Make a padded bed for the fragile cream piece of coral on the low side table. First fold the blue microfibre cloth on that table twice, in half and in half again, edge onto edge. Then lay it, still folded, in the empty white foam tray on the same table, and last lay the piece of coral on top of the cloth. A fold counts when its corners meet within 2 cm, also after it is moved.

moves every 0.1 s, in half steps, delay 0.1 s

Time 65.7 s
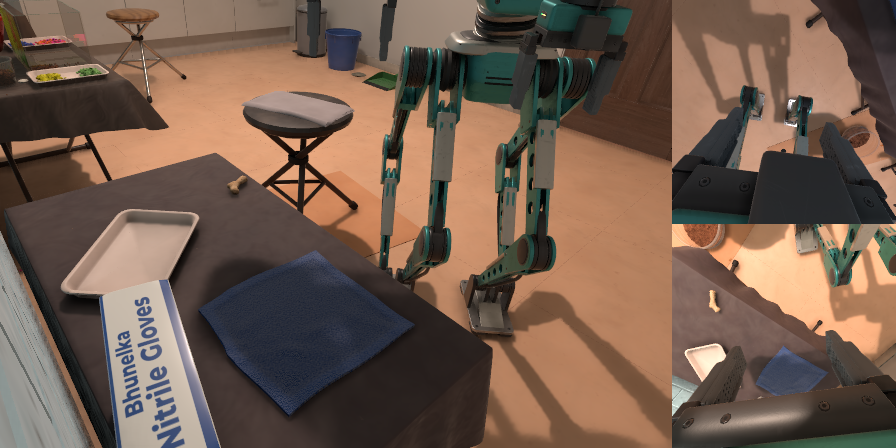C534 R506541425500600500600500494094e453483477 L578549403500600500400500506094e651501404

hold
R500506500 L500506500
R500520500e500518500 L500520500e500518500
R500536500e500536500 L500536500e500536500
R500542500e500544500 L500542500e500544500
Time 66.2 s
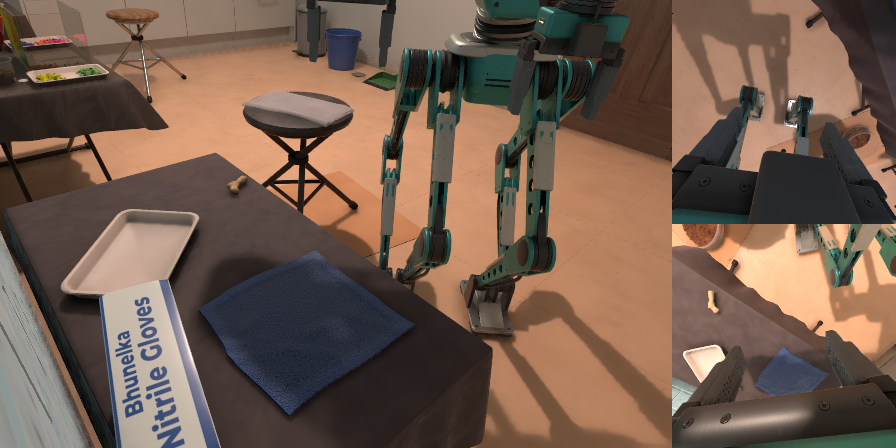C534 R506544426500600500600500494094e453485477 L578553403500600500400500506094e651503404

R500538500e500542500 L500538500e500542500
R500530500e500532500 L500528500e501532498
Re500516500 L500514500
hold
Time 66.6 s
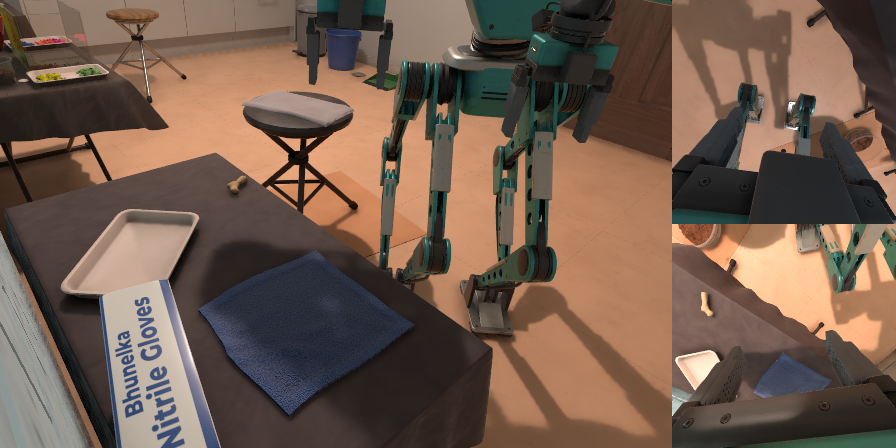C534 R505552425500600500600500494094e453493477 L578560403500600500400500506094e651512404

hold
hold
hold
R502512479497506501495
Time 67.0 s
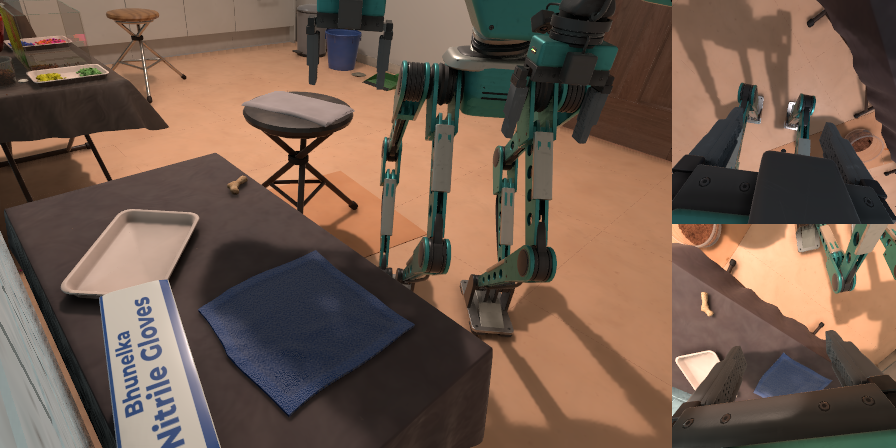C534 R506551425500600500600500494094e453494477 L578560403500600500400500506094e651512404

R502522453495512502486
R503532430492516503500
R504540415490520504481
R505544409489524506500
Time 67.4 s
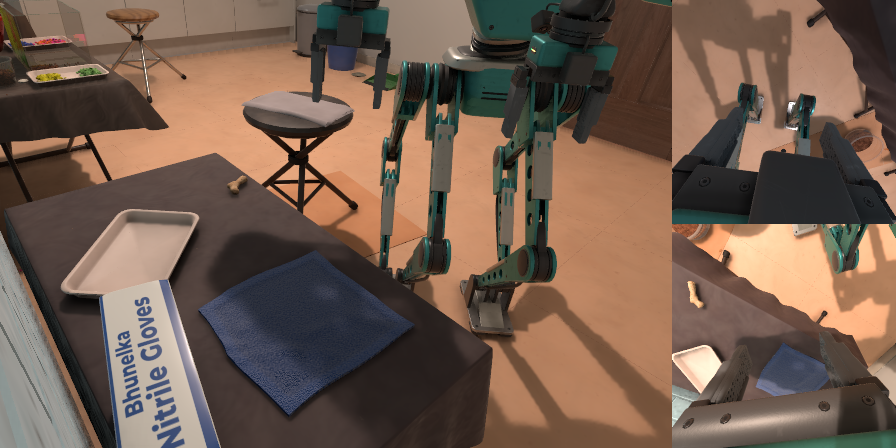C534 R506557414498600496599501484076e456506472 L578560403500600500400500506094e651512404

R505544409489524506490
R505542407489522506500
R504542406487522505490
R504542406487524505500
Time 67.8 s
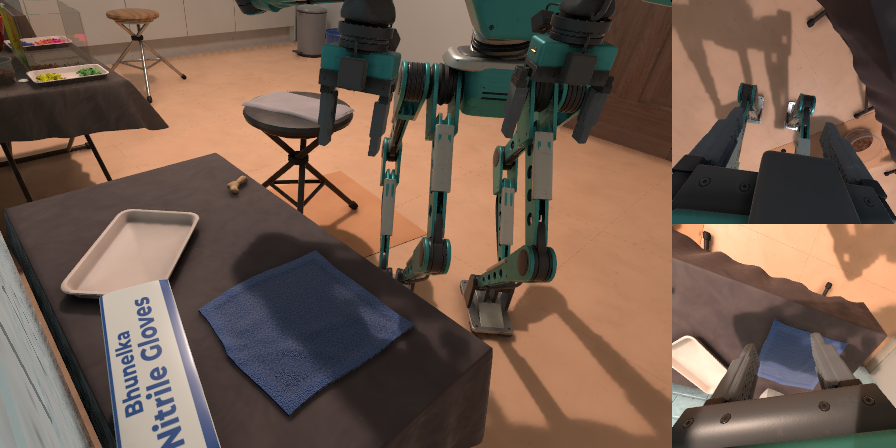C534 R507565396493599490595504469062e466520459 L578560403500600500400500506094e651512404

R504544406487524505490
R504544406487524505500
R503542408487524505490e555526449
R503542408487524505500e560524449
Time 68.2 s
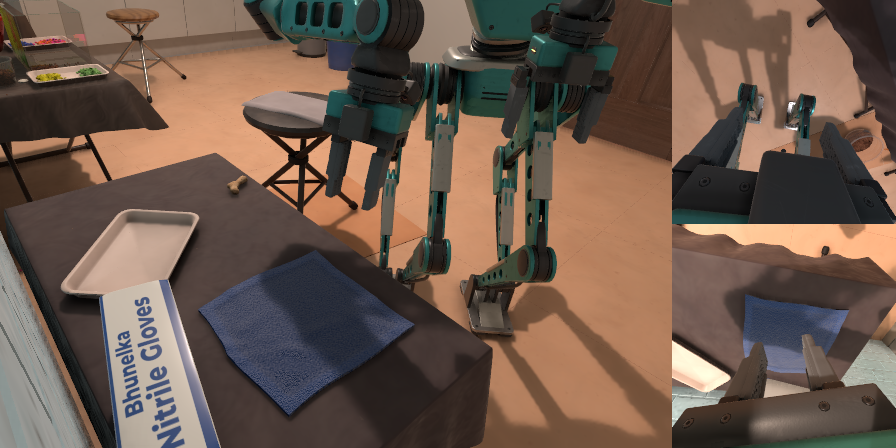C534 R508576373486597483587504450039e476528447 L578560403500600500400500506094e651512404

R503544408487524505497e562516448
R503546413487522505500e557500445
R503548417489520506500e553486444
R501550423490518504500e553476439
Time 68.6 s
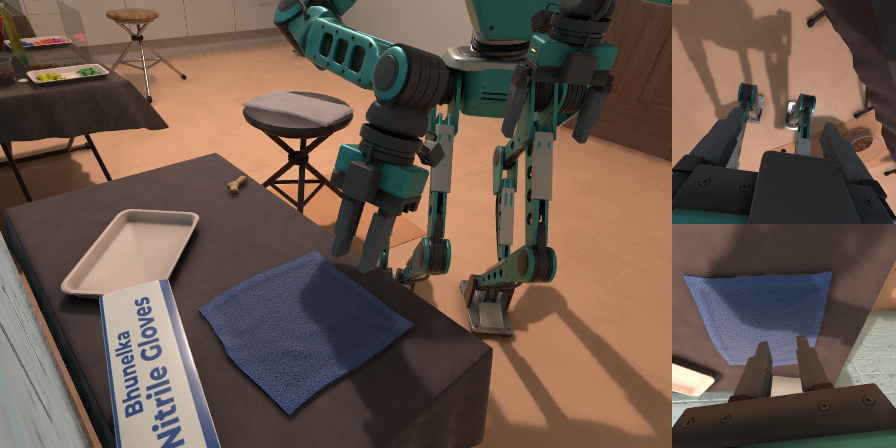C534 R509586354478595478577503436031e490531435 L578560403500600500400500506094e651512404

R502548427490518503500e559470440
R500538442490514503500e555472451
R498526456492510503500e547480465
R496514477e526490483
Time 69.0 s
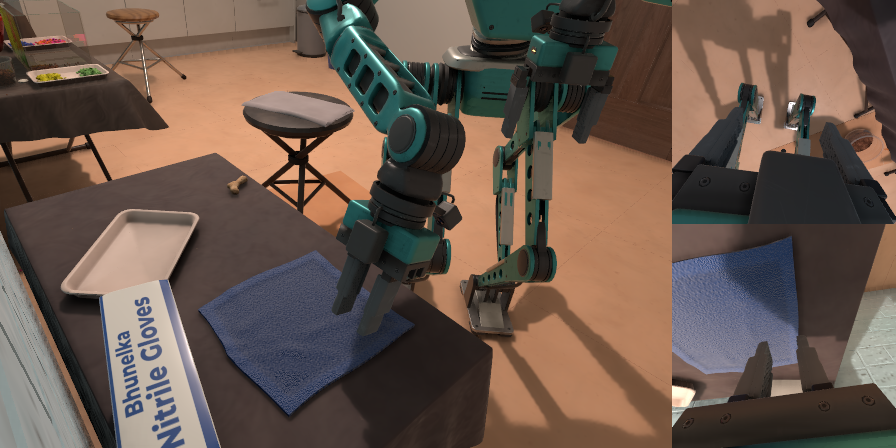C534 R509595341473593476569501428031e502525422 L578560403500600500400500506094e651512404

R499504493e506496496
R500500500498500499500
R500500500 L500500500
R500504500
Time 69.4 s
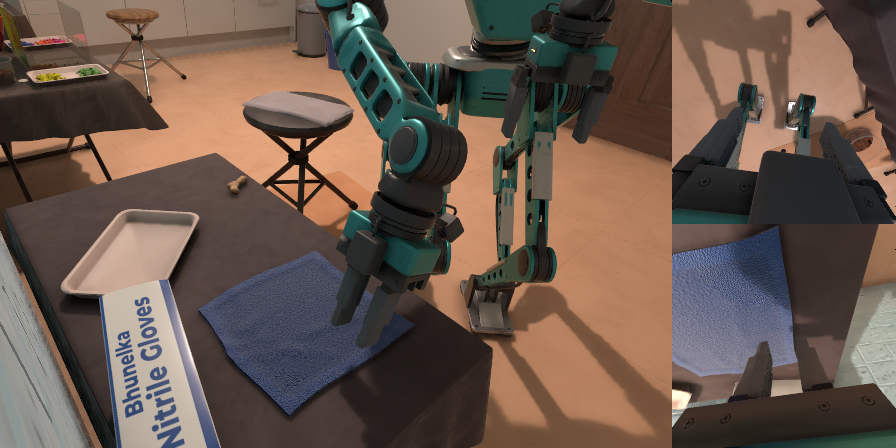C534 R509597338472593475567500426031e506523420 L578560403500600500400500506094e651512404

R500518496496500505500
R500534494492500510500
R502542494492500510500e530506495
R502540494493500508500e533500492
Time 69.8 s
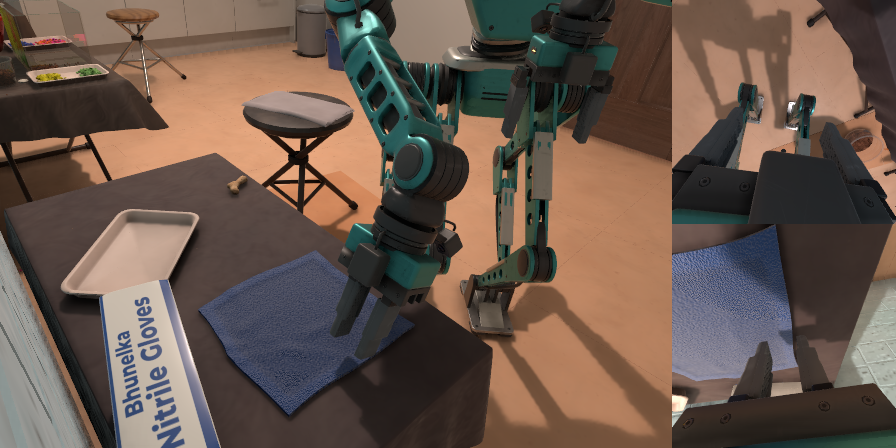C534 R509602338468590471567500426031e509525420 L578560403500600500400500506094e651512404

R500534494493500506500e536500491
R500526496e535500495
R500520500
R499520502501498498468
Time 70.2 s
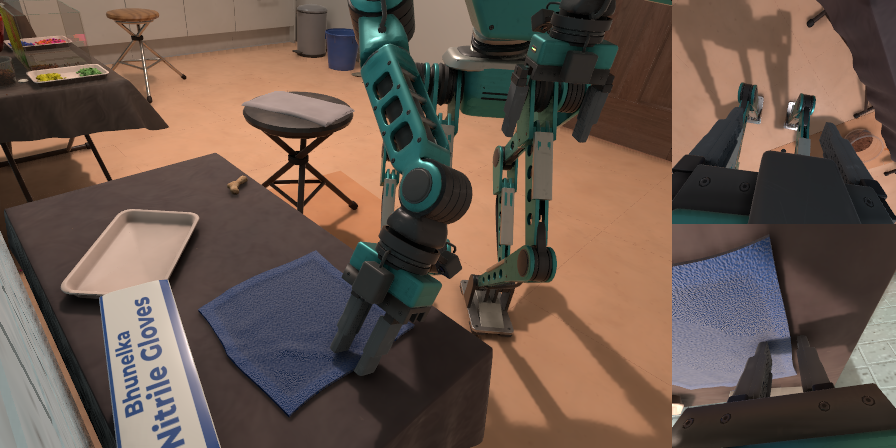C534 R509606337464588469567501426032e516524418 L578560404500600500400500506094e651512404

hold
hold
hold
hold
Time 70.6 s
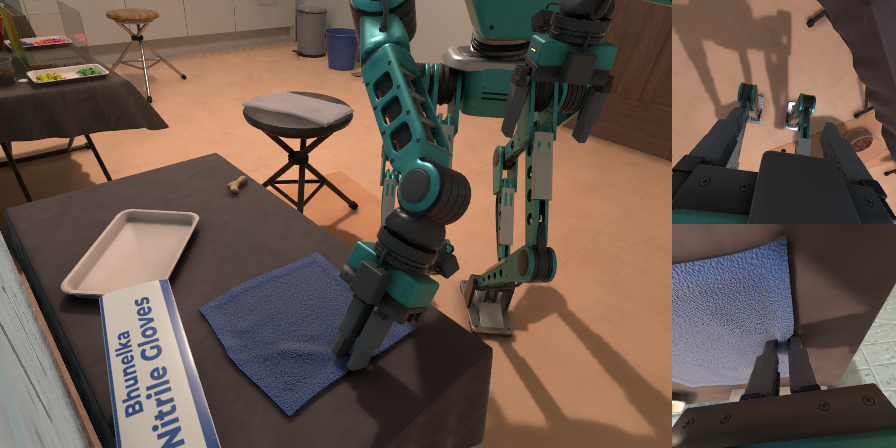C534 R508606337463588470567503426012e517524418 L578560404500600500400500506094e651512404

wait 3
R506520500498500495500
hold
hold
R504504502491500490500
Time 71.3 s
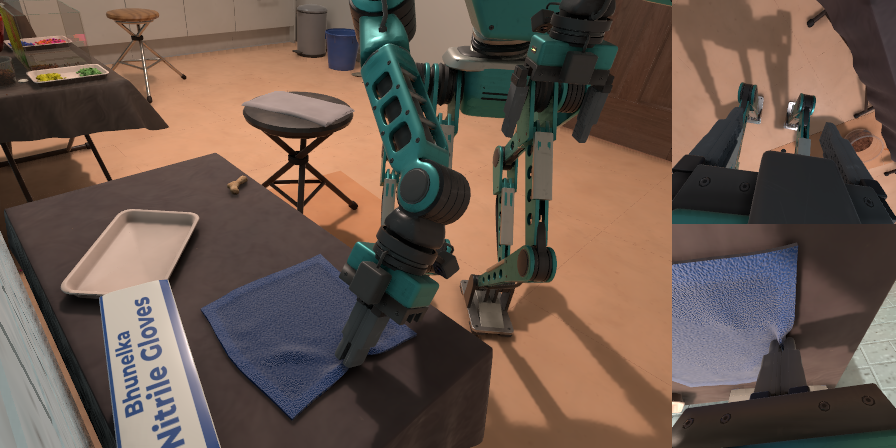C534 R508606337464588469567502426004e516524418 L578560403500600500400500506094e651512404

R501488507485500483500
R490468513482500480500
R482452518477502478500
R478458523475500477500
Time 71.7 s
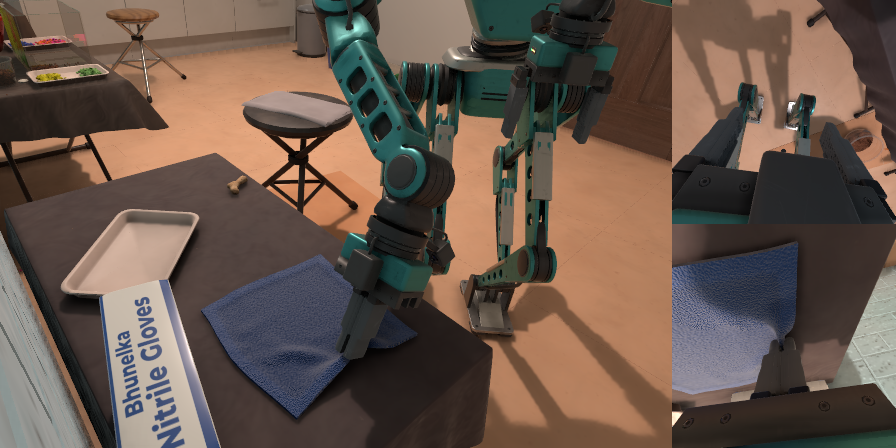C534 R508604338470588463567491426004e501525423 L578560403500600500400500506094e651512404

R474470526475500477500
R471480529475500477500
R467486534475500477500
R462492541478498480500
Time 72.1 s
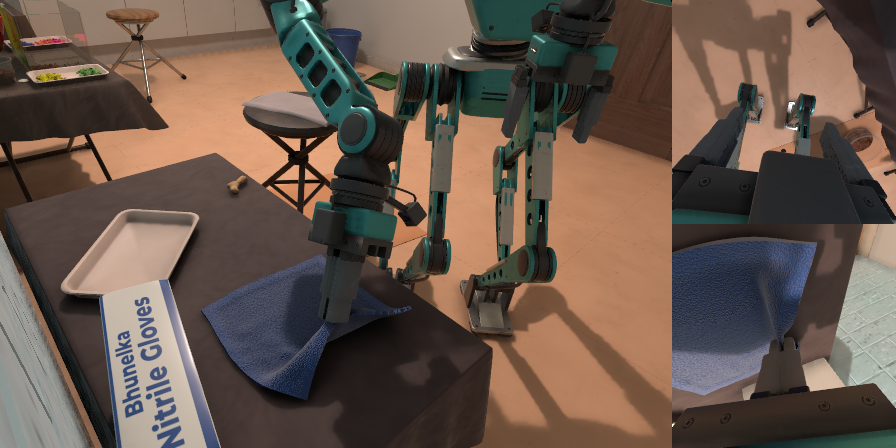C534 R503596343484583447563467430003e481524436 L578560403500600500400500506094e651512404

R455498547482498482500
R451506551484500485500
R448514552487500488500
R447524552
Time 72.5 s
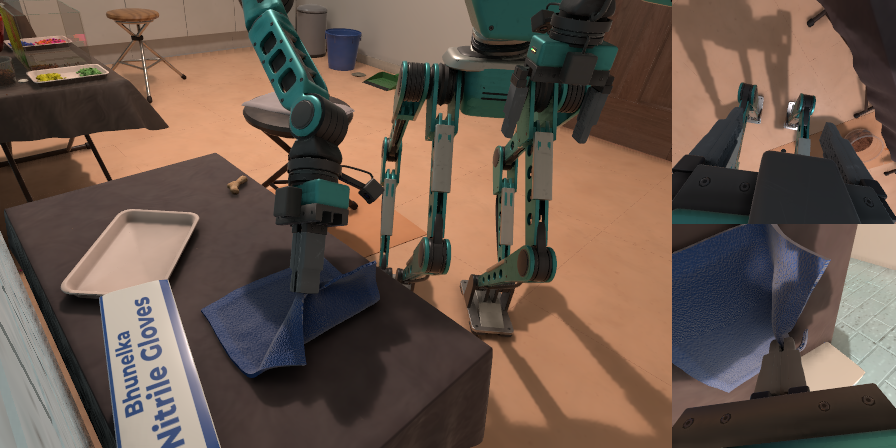C534 R494595352496575434557448437003e469522452 L578560403500600500400500506094e651512404

R447530552
R457528543498500499500
R468522532e495508533
R482514518e500508522
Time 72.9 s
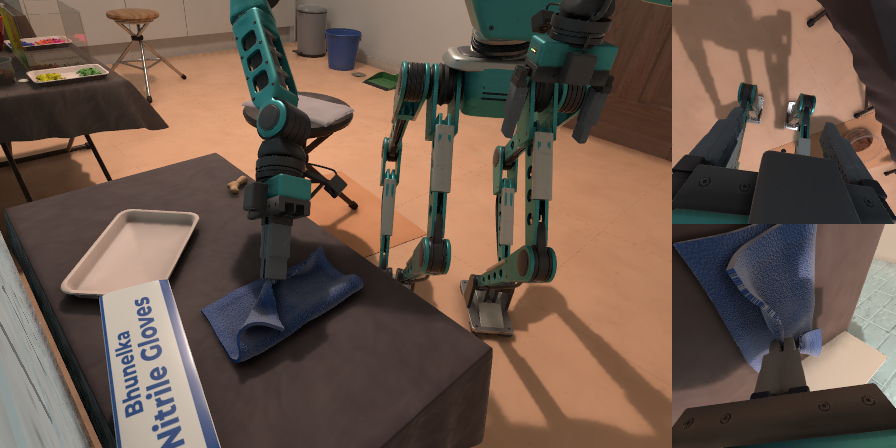C534 R482600365499572431555443439003e465520462 L578560403500600500400500506094e651512404

R493506508e500504506
Re500502500
hold
hold
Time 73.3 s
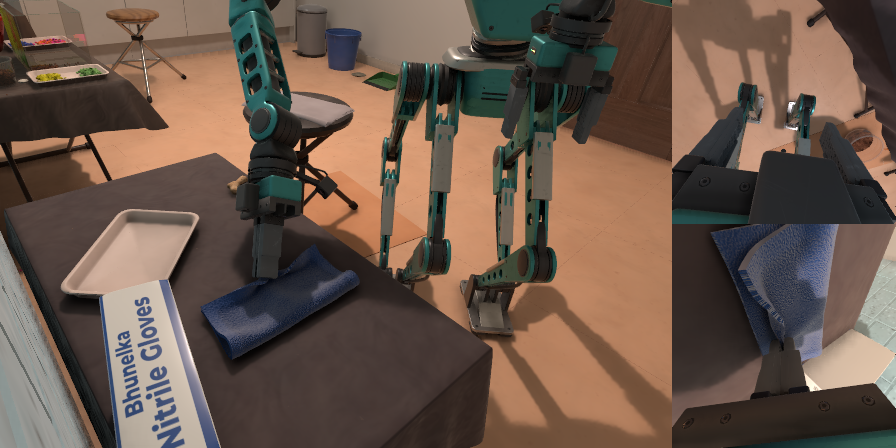C534 R479602367499572431555443439003e464521464 L578560403500600500400500506094e651512404

hold
hold
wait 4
R503500497511500511534
R504500495521500522540
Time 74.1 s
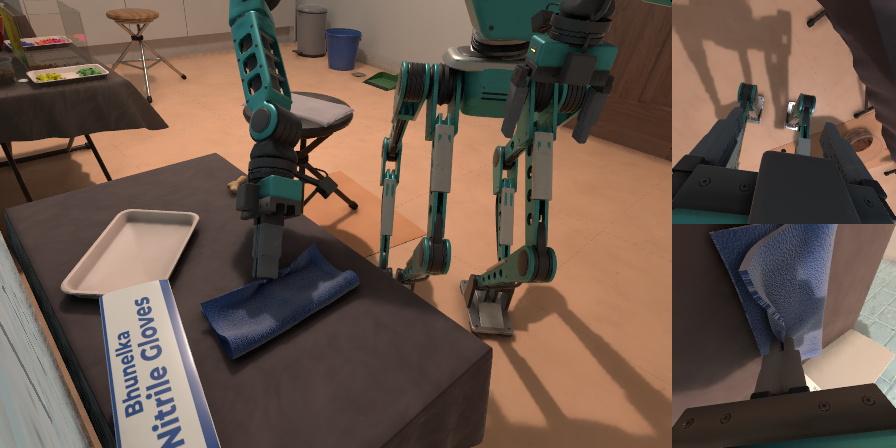C534 R479602367499572431555443439003e464521464 L578560403500600500400500506094e651512404

R503500497527500524500
R497502503527500524500
R484502517522500520500
R469502533516500513500
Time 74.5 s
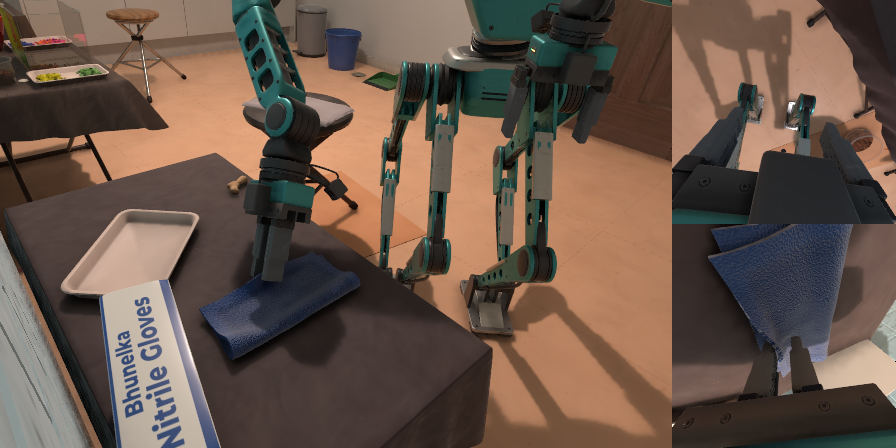C534 R480602367488581443562462432019e466520457 L578560403500600500400500506094e651512404

R470484535511500509500
R481468527509502506500
R496470516505512498500
R508482507503524488500
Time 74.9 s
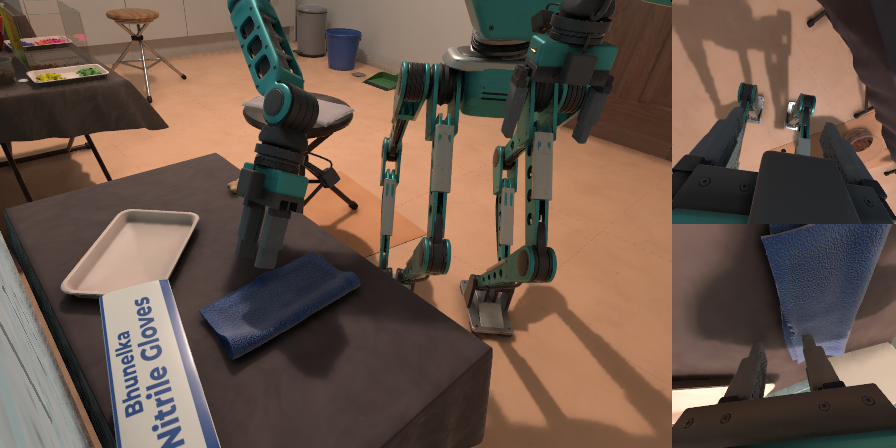C534 R475599373479586454565477428043e463515459 L578560403500600500400500506094e651512404

R518486503502530486500
R523488503502532484500
R526488500502534484500
R525490502502534484500
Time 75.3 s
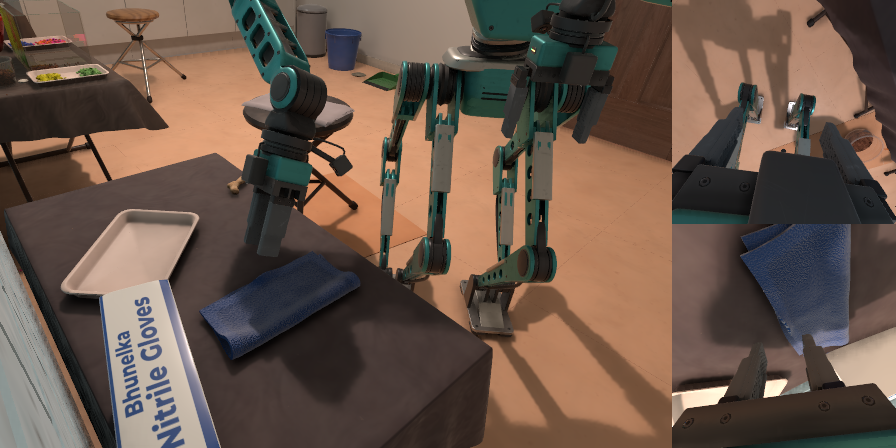C534 R478595375479589460546473416043e463515458 L578560403500600500400500506094e651512404

R525490502502532484500
R527494502502532484500
R528496501502532484500
R525498502502532484500
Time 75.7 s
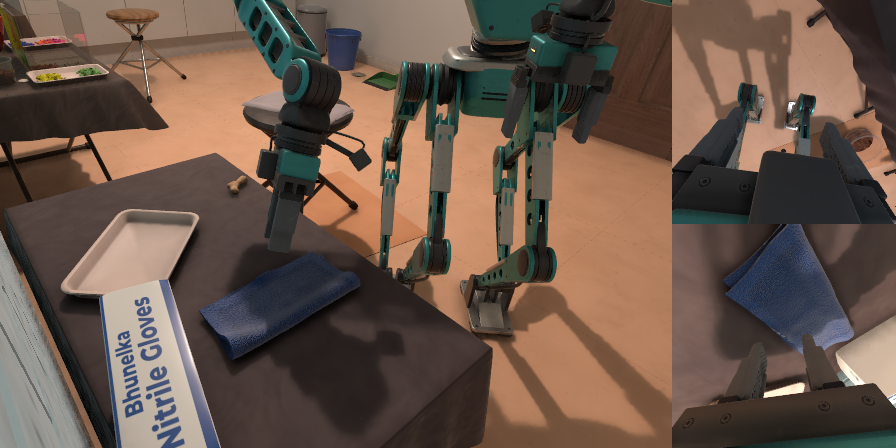C534 R483593375481592466520470407043e465517456 L578560403500600500400500506094e651512404

R525500502503534482500
R523502503502534484497
R523502503502532484500
R523502501502532484500
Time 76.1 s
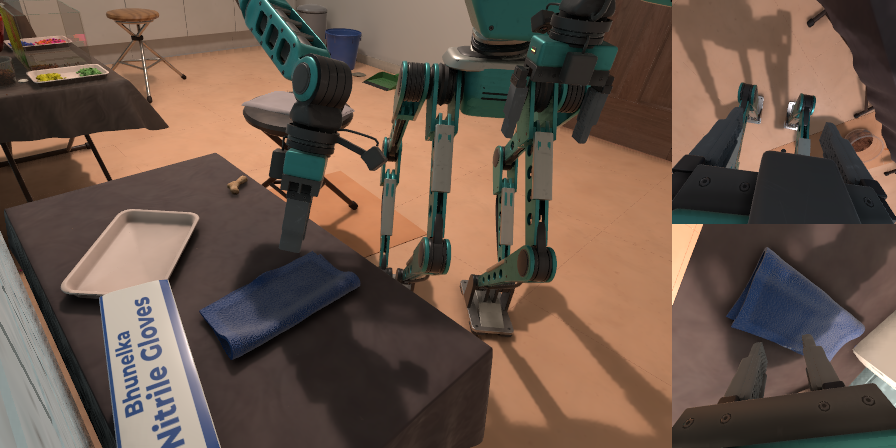C534 R489593375485595473491471405043e467520454 L578560403500600500400500506094e651512404

R523504501502532484500
R523506501502532484500
R525506502502532484500
R526506500502532484497
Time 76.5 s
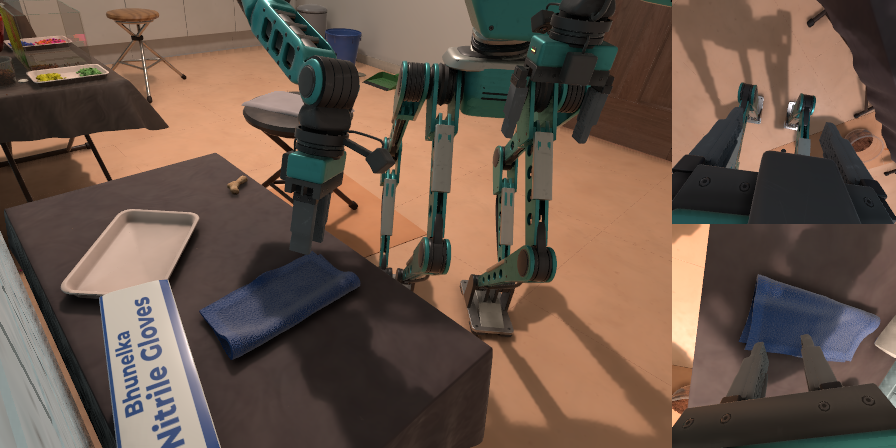C534 R494594376491597477465476410040e469522453 L578560403500600500400500506094e651512404

R525506502502532484500
R525506502502534484500
R528506501502532484500
R526506500502530484500
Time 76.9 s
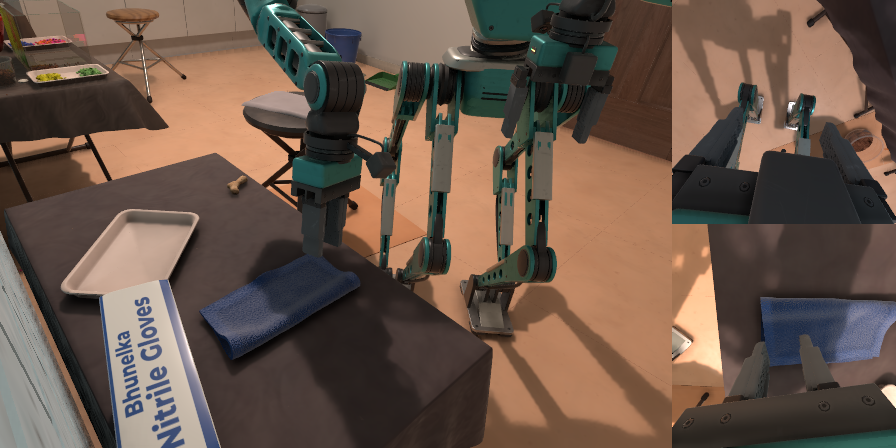C534 R499595376497598480443482420037e471525452 L578560403500600500400500506094e651512404

R520504499502526486500
R515504500502518490500
R506502500502508496500
R502502501500502500500
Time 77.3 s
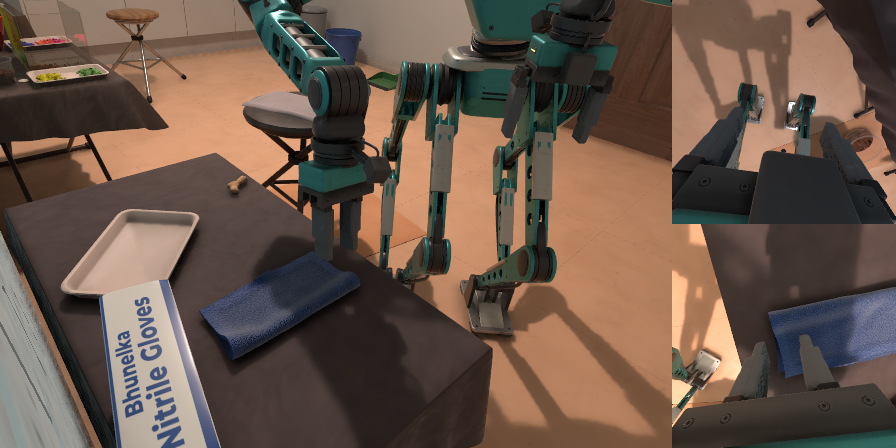C534 R505596376505598481425491434037e473527452 L578560403500600500400500506094e651512404

hold
R500500500
R500502500
R496518500500496500500
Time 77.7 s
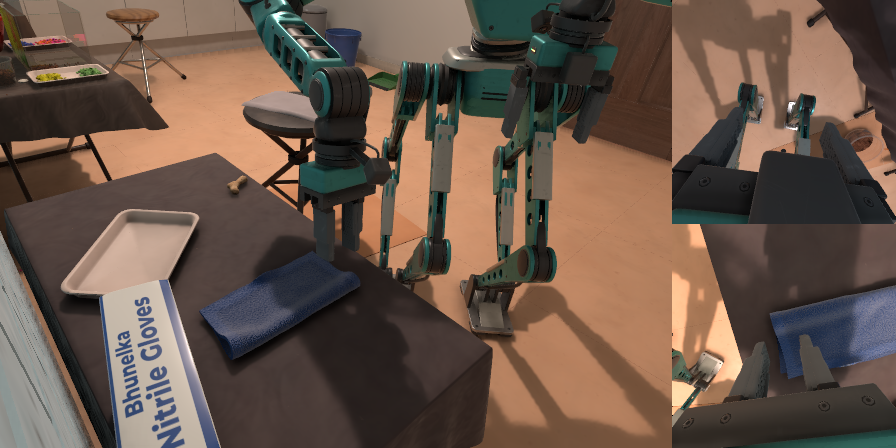C534 R505597376505598481424491435037e473528452 L578560403500600500400500506094e651512404

R491534501500492500500
R493538501
R496534500500496500500
R497532501500498500500
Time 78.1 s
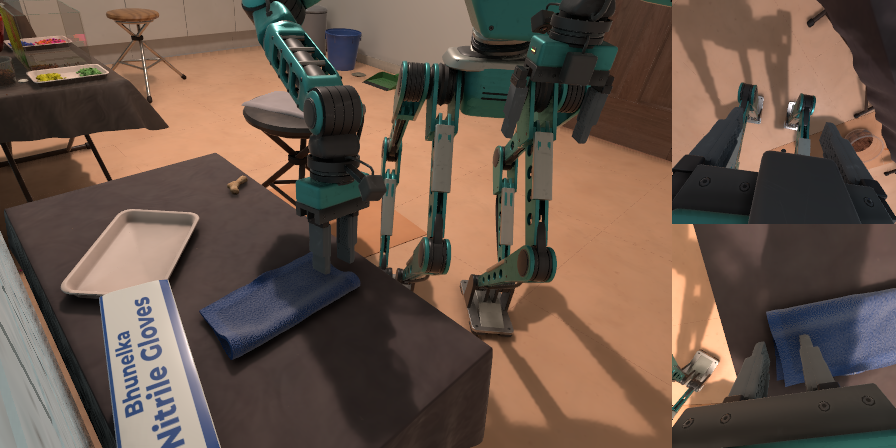C534 R504603376505598482427491432037e475529452 L578560403500600500400500506094e651512404

R500528500
R502516501
hold
R502508501500500500463
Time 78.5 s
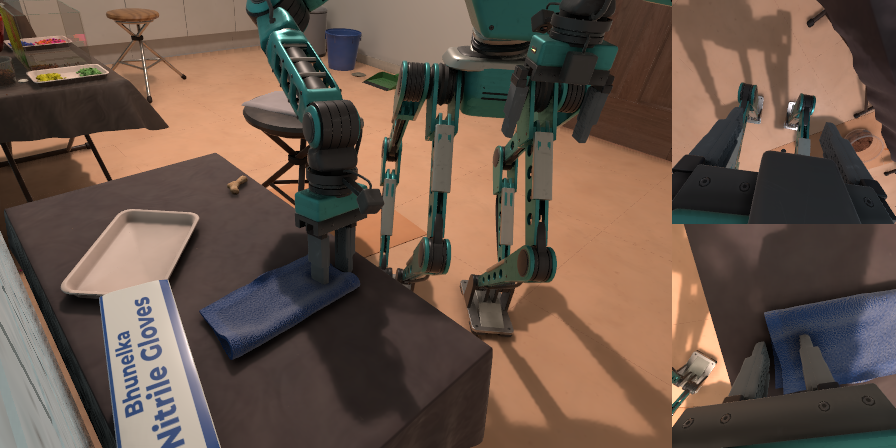C534 R503607376505598482427491432037e476531452 L578560403500600500400500506094e651512404

hold
hold
hold
R504508506
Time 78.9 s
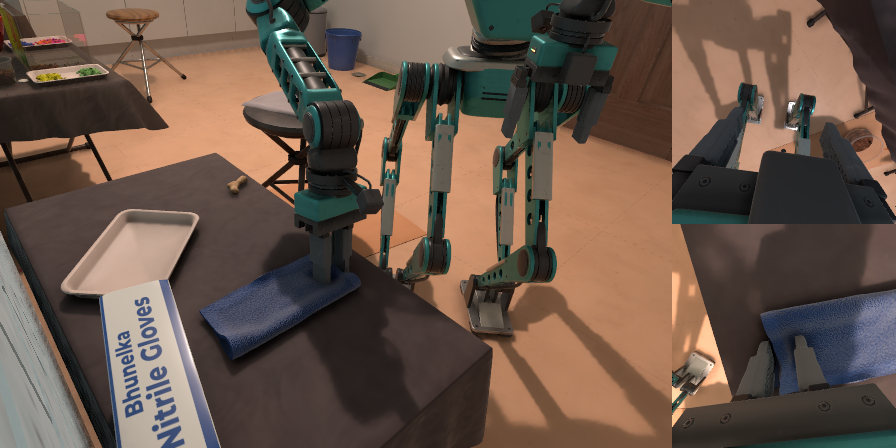C534 R503607375504598481427490432027e476531452 L578560403500600500400500506094e651512404

hold
hold
hold
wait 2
R511506500507508494500
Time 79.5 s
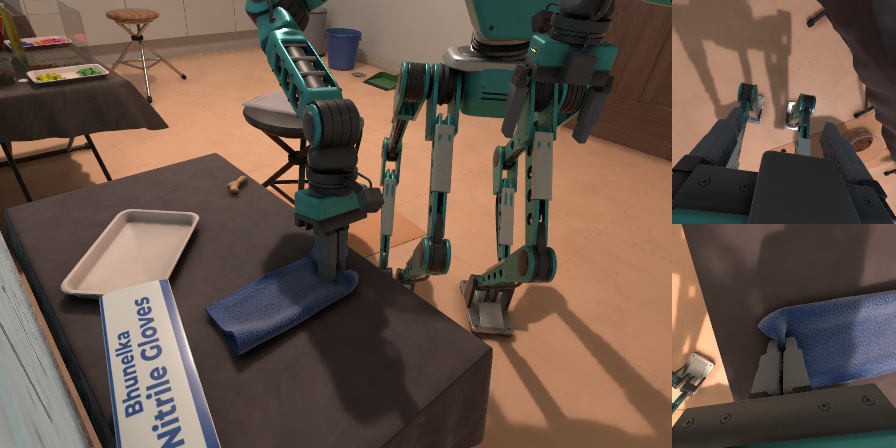C534 R503607375505598480427490432007e476530452 L578560403500600500400500506094e651512404

R518500492508518490500
R528496483509524489500
R533494477508528490500
R535494471505532493500
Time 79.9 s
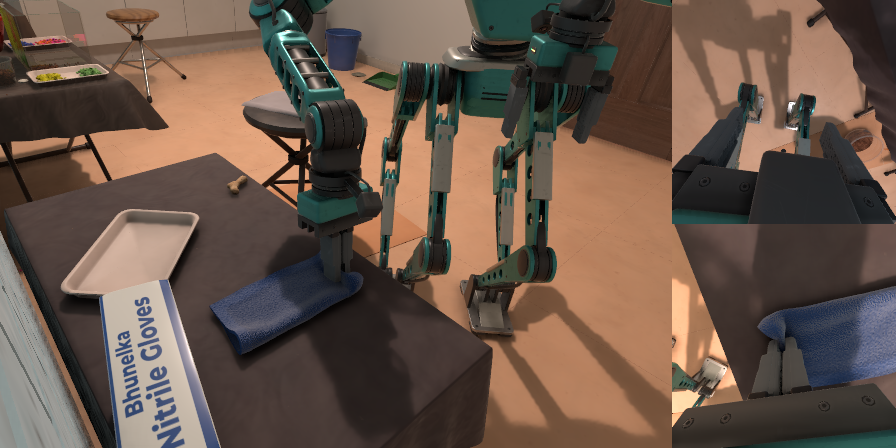C534 R506606374508598484420497441006e479531449 L578560403500600500400500506094e651512404

R534496469501536498500
R534498470498536499500
R534500470498536499500
R534500469500536500500
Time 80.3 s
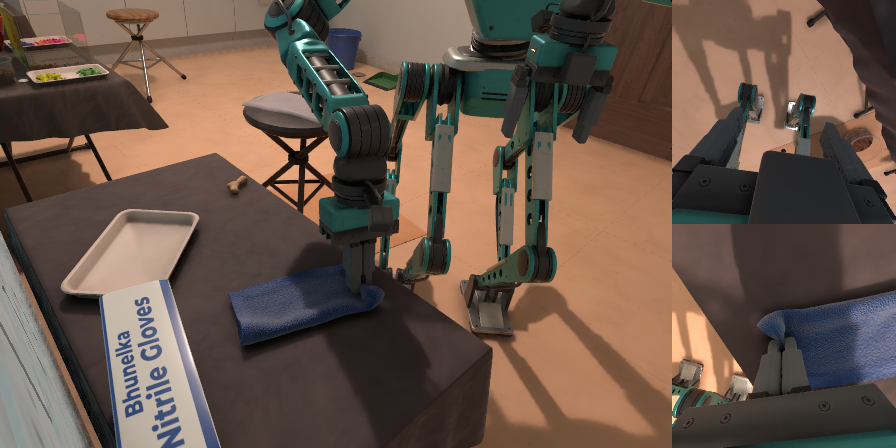C534 R513605368507599485408500460006e485534443 L578560403500600500400500506094e651512404

R535500467500534500500
R536500469500534500500
R538500466500534500500
R544500460500536500500
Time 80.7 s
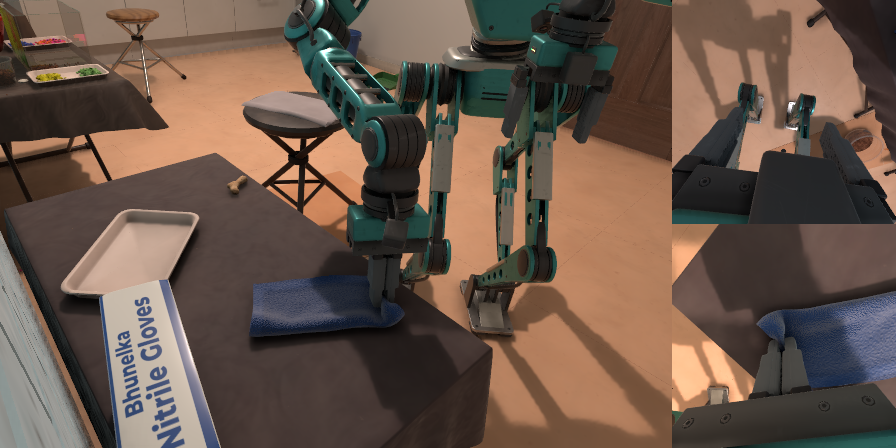C534 R521605360502599483401500488006e494536437 L578560403500600500400500506094e651512404

R550500456498536499500
R553500455497534501500
R550500456500532500500
R543500463500528500500e563470457
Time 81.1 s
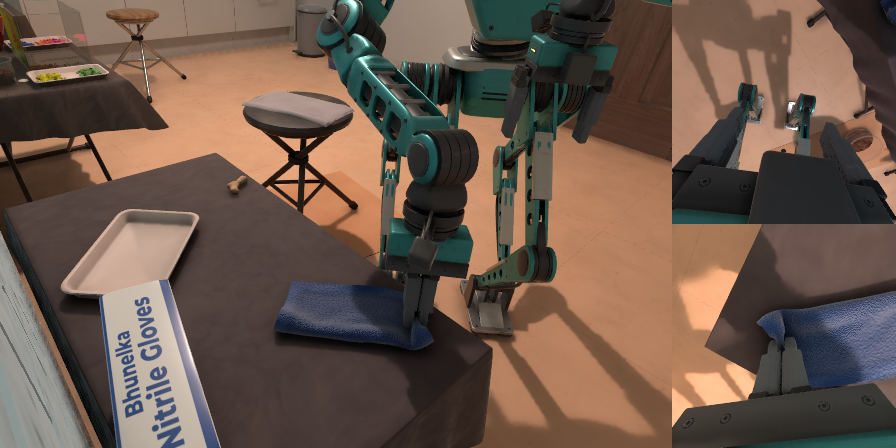C534 R532605351498599483401500515006e509534428 L578560403500600500400500506094e651512404

R530500473500520500500
R515498484500512500500
hold
hold
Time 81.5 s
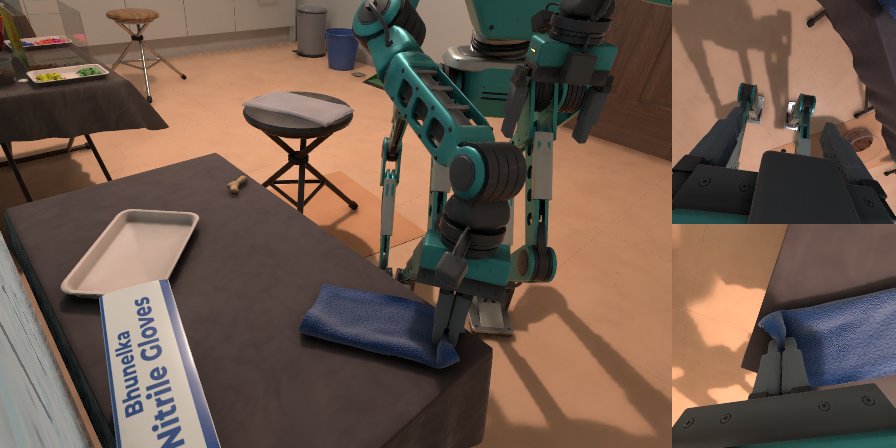C534 R538605345495599484405500530006e520529420 L578560403500600500400500506094e651512404

hold
hold
hold
R493482501497498492500
R483462504493498484500
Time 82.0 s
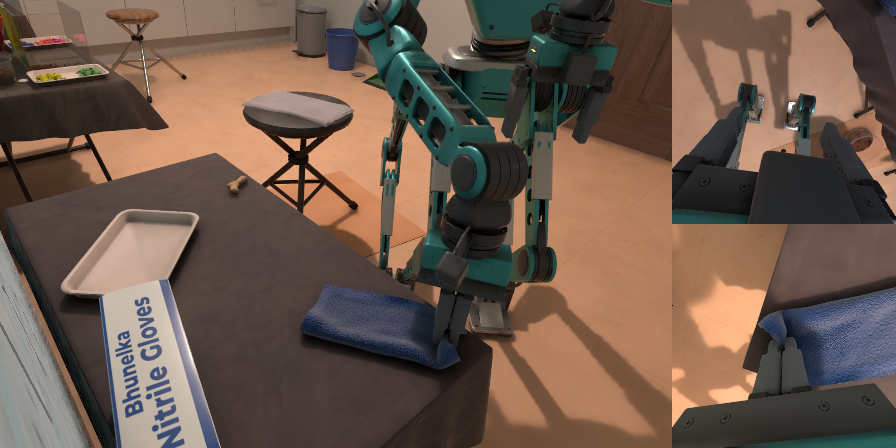C534 R538605345495599484405500530006e520529420 L578560403500600500400500506094e651512404

R473456508494500478500
R472462510492500471500
R468470509491498468500
R466476510492500467500
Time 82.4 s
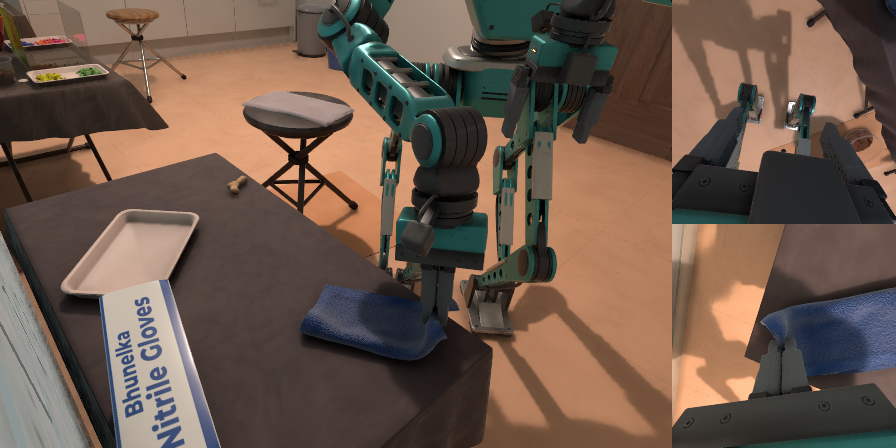C534 R534597346510597479406516529006e505532427 L578560403500600500400500506094e651512404

R464484509490500466500
R463492511490500466500
R463498511490500466500
R461504512489500468500
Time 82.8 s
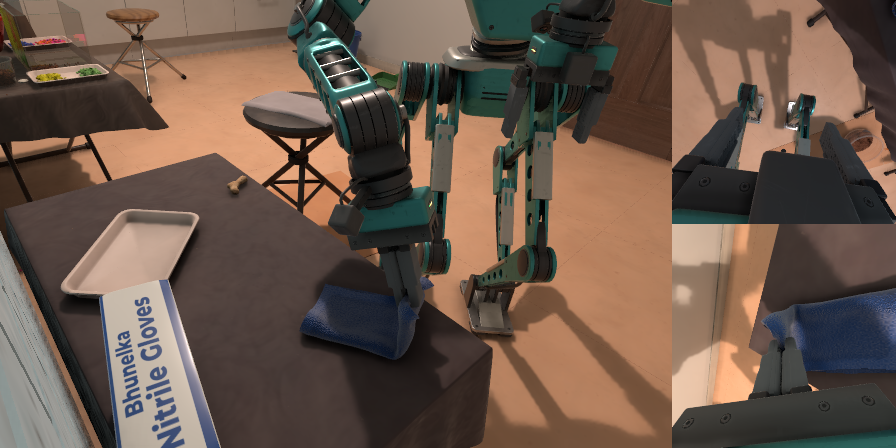C534 R526593349534590472413541526006e494534436 L578560403500600500400500506094e651512404

R453512513489500468500
R451518515491500468500
R444526516491500470500
R444532516492500473500
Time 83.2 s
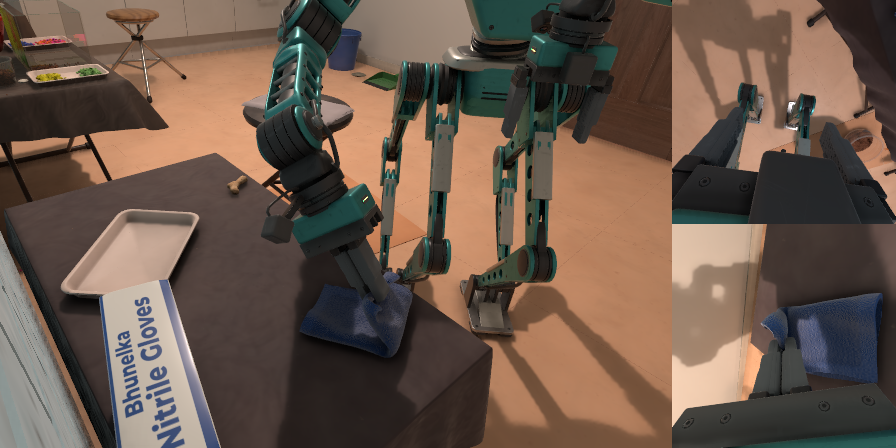C534 R516595351555576466426563523006e490536442 L578560403500600500400500506094e651512404

R452530513494500478500
R466520510495500485500
R483510506497500492500
R495504502
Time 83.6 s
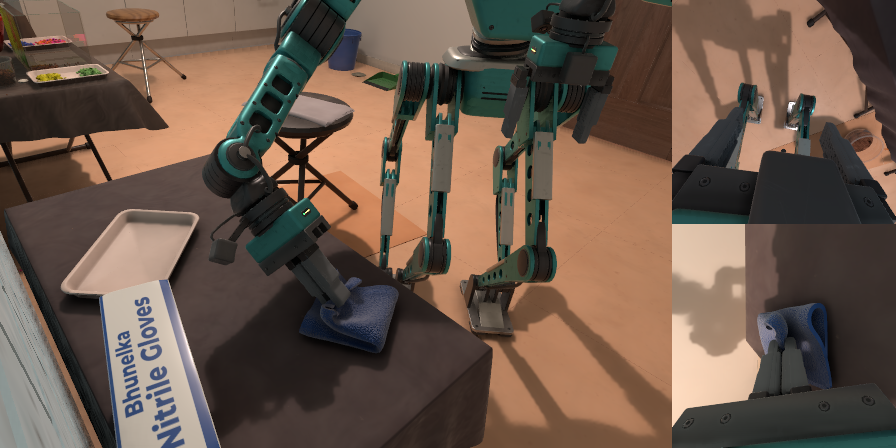C534 R506600354566565462437575520006e492535438 L578560403500600500400500506094e651512404

R500500500
hold
hold
R497500501505498515513
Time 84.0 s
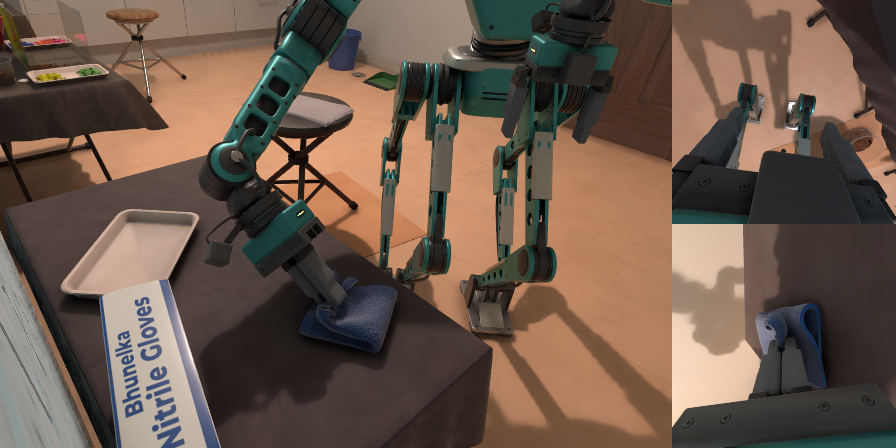C534 R505601355567563461438576519006e492534438 L578560403500600500400500506094e651512404

R497500501509498530521
R500500500510500534500
R502500501510502534519
R502500501510500534500e491498507
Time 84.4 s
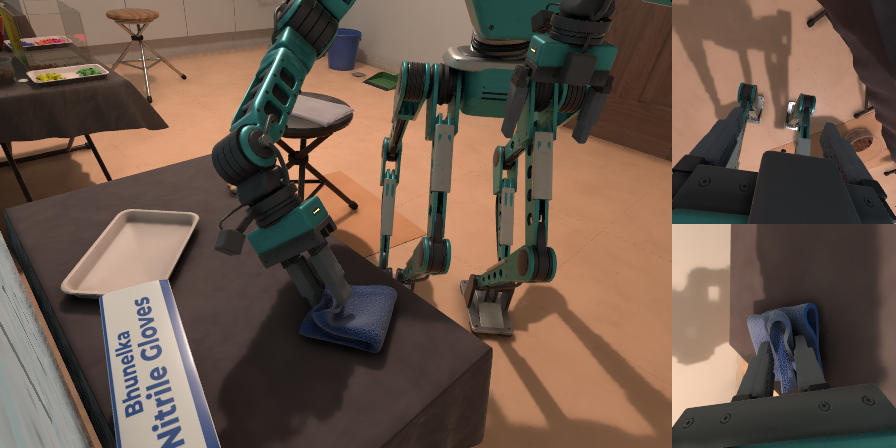C534 R504601355552578466424560523031e488535442 L578560403500600500400500506094e651512404

R500500500510500534508
R500500500511500532500
R497500501511500532500
R481500505507500525500
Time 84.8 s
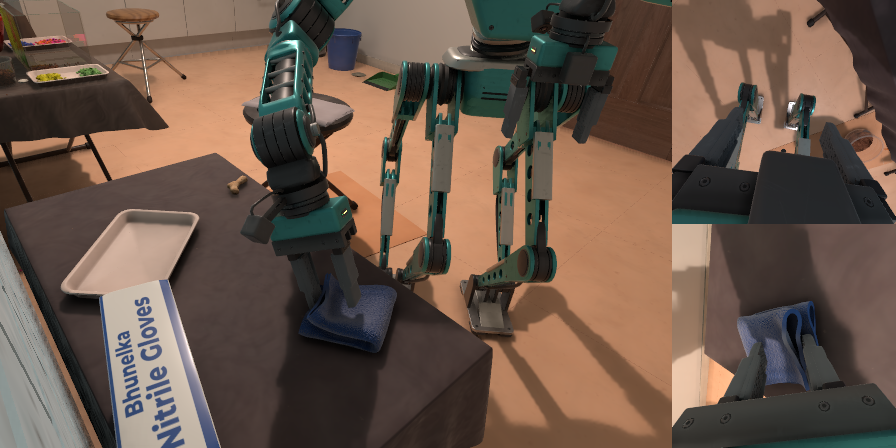C534 R504601355533590472412540526044e487534442 L578560403500600500400500506094e651512404

R463500511505500515500
R451498515503500510500
R453492513503500510500
R468476511504500506500
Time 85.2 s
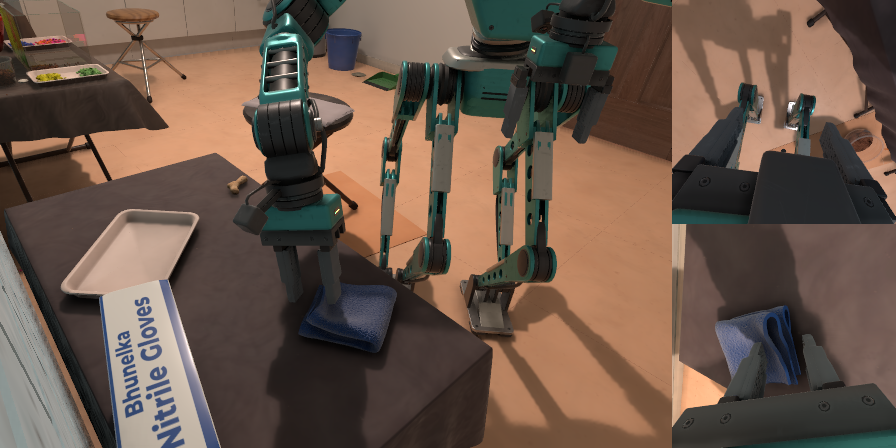C534 R496601357518595476407525528044e484532442 L578560403500600500400500506094e651512404

R491458505506498500506
R520458498514496497500
R543472494521494496510
R543490494519496495500
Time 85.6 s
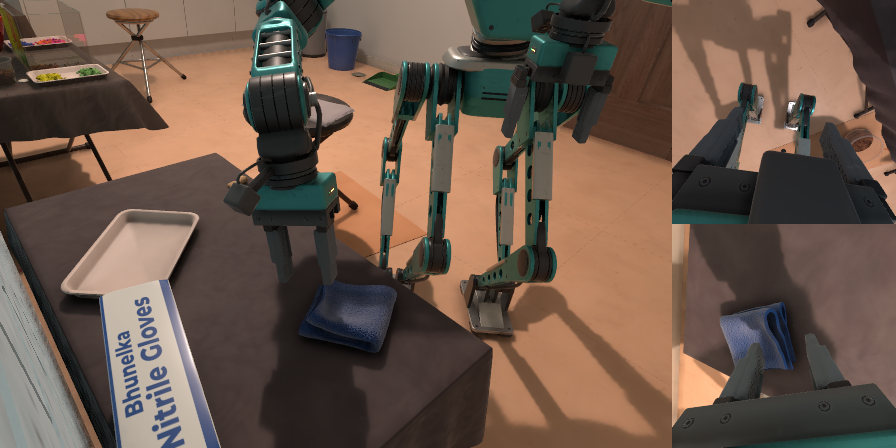C534 R497593358519597484407522528054e482528441 L578560403500600500400500506094e651512404

R532502496515496495500
R518504499508498497500
hold
hold
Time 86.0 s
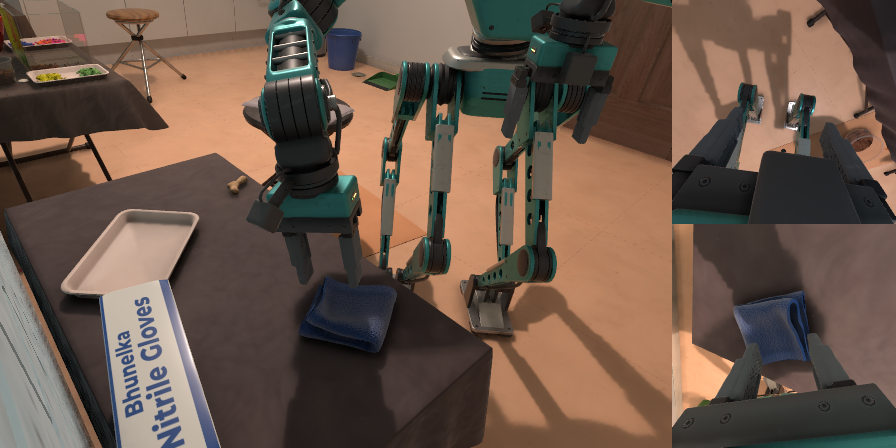C534 R502593357522597494407522528055e488527433 L578560403500600500400500506094e651512404

hold
R498518499500496500500
R496534498500492500500
R497542501500492500500
R497540501500492500500
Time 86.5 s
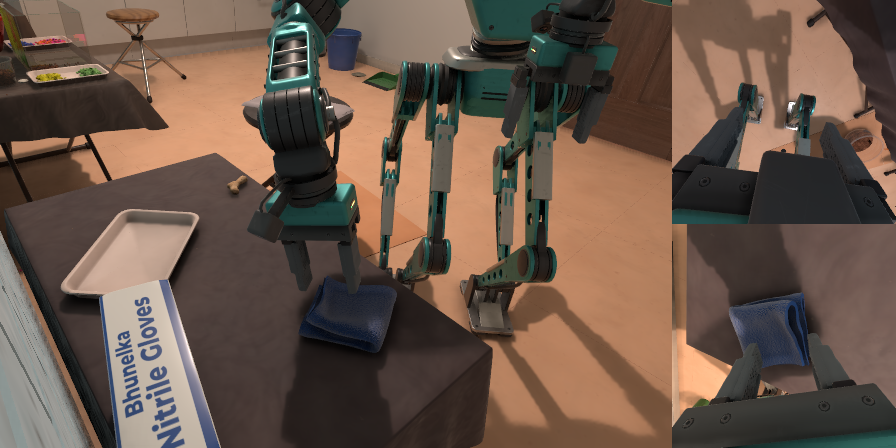C534 R502597357522597494406523525055e490527432 L578560403500600500400500506094e651512404

R497536501
R498530499
R498526499
R500522500
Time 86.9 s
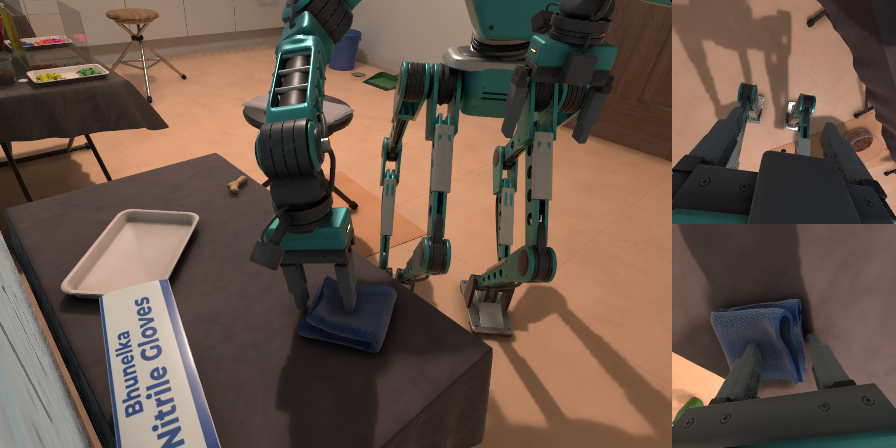C534 R502605357522597495405523522055e494528430 L578560403500600500400500506094e651512404

R500514500
R500512500500500500460
R500512500500500500460
R500512500498498499460
